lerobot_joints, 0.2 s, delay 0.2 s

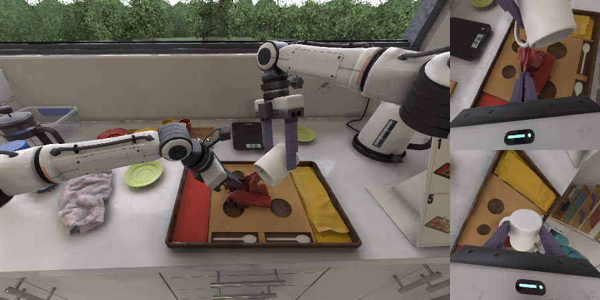R joints 105 13 -111 51 120 -111 103, 502 -172 142, -40 -12 -91, -84 -35 42, 76. L joints 82 26 -89 98 77 -52 7, 509 -58 49, 25 -54 -81, -92 -40 -2, 4. Torso joints 336. Base. Head -3 39. Camera 156 -5 466, 78 -4 -63, -5 -100 0
{"right_j1.pos": 105.5, "right_j2.pos": 13.3, "right_j3.pos": -110.5, "right_j4.pos": 50.6, "right_j5.pos": 120.1, "right_j6.pos": -110.5, "right_j7.pos": 103.0, "right_grip.pos": 59, "left_j1.pos": 81.7, "left_j2.pos": 26.1, "left_j3.pos": -89.1, "left_j4.pos": 98.2, "left_j5.pos": 77.1, "left_j6.pos": -52.5, "left_j7.pos": 7.0, "left_grip.pos": 3, "t1.pos": 336.1, "forward.pos": 0.0, "left.pos": 0.0, "turn_left.pos": 0.0, "pan.pos": -3.0, "tilt.pos": 39.0}

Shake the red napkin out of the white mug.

{"right_j1.pos": 106.7, "right_j2.pos": 13.3, "right_j3.pos": -110.9, "right_j4.pos": 49.6, "right_j5.pos": 119.3, "right_j6.pos": -113.2, "right_j7.pos": 102.5, "right_grip.pos": 51, "left_j1.pos": 81.7, "left_j2.pos": 25.2, "left_j3.pos": -90.6, "left_j4.pos": 95.9, "left_j5.pos": 76.7, "left_j6.pos": -55.5, "left_j7.pos": 7.5, "left_grip.pos": 0, "t1.pos": 336.2, "forward.pos": -0.1, "left.pos": 0.1, "turn_left.pos": 0.0, "pan.pos": -3.1, "tilt.pos": 39.0}
